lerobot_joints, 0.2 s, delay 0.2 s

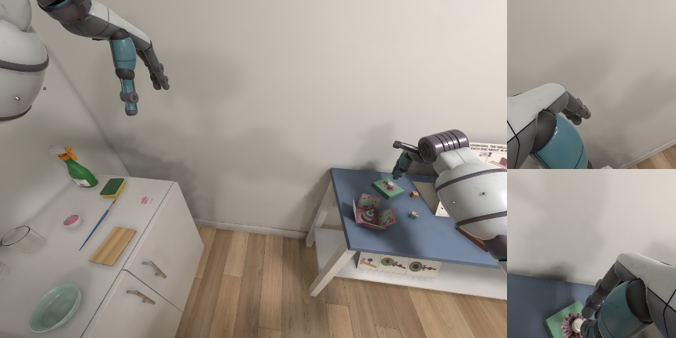R joints 51 47 -17 89 28 -78 40, 791 -544 117, 1 0 -100, 86 -51 0, 6, tips 22 42 153, 30 65 155, 6 72 154. L joints 86 54 -26 125 67 -113 47, 601 290 495, 0 0 -100, -100 0 0, 119, tips 21 14 152, 30 -130 154, 6 -130 154. Torso joints 495. Base. Camera 189 7 666, 72 6 -69, 9 -100 0
{"right_j1.pos": 51.5, "right_j2.pos": 47.3, "right_j3.pos": -16.8, "right_j4.pos": 88.6, "right_j5.pos": 28.1, "right_j6.pos": -77.7, "right_j7.pos": 40.3, "right_grip.pos": 5, "right_thumb_x.pos": 21.7, "right_thumb_y.pos": 42.4, "right_thumb_z.pos": 153.3, "right_index_x.pos": 29.7, "right_index_y.pos": 64.5, "right_index_z.pos": 154.6, "right_middle_x.pos": 5.9, "right_middle_y.pos": 72.1, "right_middle_z.pos": 154.4, "left_j1.pos": 85.9, "left_j2.pos": 53.9, "left_j3.pos": -25.8, "left_j4.pos": 124.7, "left_j5.pos": 66.7, "left_j6.pos": -112.8, "left_j7.pos": 46.6, "left_grip.pos": 100, "left_thumb_x.pos": 21.4, "left_thumb_y.pos": 13.5, "left_thumb_z.pos": 151.9, "left_index_x.pos": 29.9, "left_index_y.pos": -129.6, "left_index_z.pos": 153.6, "left_middle_x.pos": 5.8, "left_middle_y.pos": -130.1, "left_middle_z.pos": 154.5, "t1.pos": 494.6, "forward.pos": 0.0, "left.pos": 0.0, "turn_left.pos": 0.0}

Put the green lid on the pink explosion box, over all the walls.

{"right_j1.pos": 51.4, "right_j2.pos": 47.0, "right_j3.pos": -17.0, "right_j4.pos": 87.6, "right_j5.pos": 27.8, "right_j6.pos": -76.8, "right_j7.pos": 40.1, "right_grip.pos": 13, "right_thumb_x.pos": 21.6, "right_thumb_y.pos": 38.9, "right_thumb_z.pos": 153.2, "right_index_x.pos": 29.6, "right_index_y.pos": 78.5, "right_index_z.pos": 155.6, "right_middle_x.pos": 5.9, "right_middle_y.pos": 76.9, "right_middle_z.pos": 154.4, "left_j1.pos": 85.9, "left_j2.pos": 53.9, "left_j3.pos": -25.8, "left_j4.pos": 124.6, "left_j5.pos": 66.7, "left_j6.pos": -112.8, "left_j7.pos": 46.6, "left_grip.pos": 100, "left_thumb_x.pos": 21.4, "left_thumb_y.pos": 13.5, "left_thumb_z.pos": 151.9, "left_index_x.pos": 29.9, "left_index_y.pos": -129.6, "left_index_z.pos": 153.6, "left_middle_x.pos": 5.8, "left_middle_y.pos": -130.1, "left_middle_z.pos": 154.5, "t1.pos": 494.6, "forward.pos": 0.0, "left.pos": 0.1, "turn_left.pos": 0.0}
